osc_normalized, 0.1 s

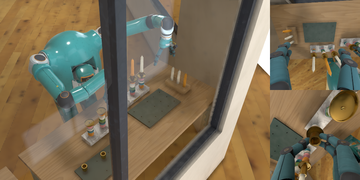R 350 36 182, 0 0 -100, -67 -74 0, 20, tips 0 -20 145, 12 20 146, -12 15 146. L 445 367 394, 0 0 -100, 0 -100 0, 126, tips 0 75 145, 12 -74 147, -12 -74 147. Base. Camera 1395 -741 1432, -55 50 -67, 67 74 1

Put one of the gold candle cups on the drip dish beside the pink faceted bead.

[0.001, 0.005, -0.011, 0.000, 0.000, 0.000, 0.91, 0.000, 0.000, 0.000, 0.000, 0.000, 0.000, 0.000, 0.000, 0.000, 0.000, 0.000, 0.000, 0.000, 0.000, 0.000, -1.00, 0.000, 0.000, 0.000, 0.000, 0.000, 0.000, 0.000, 0.000, 0.000, 0.000, 0.000, 0.000]
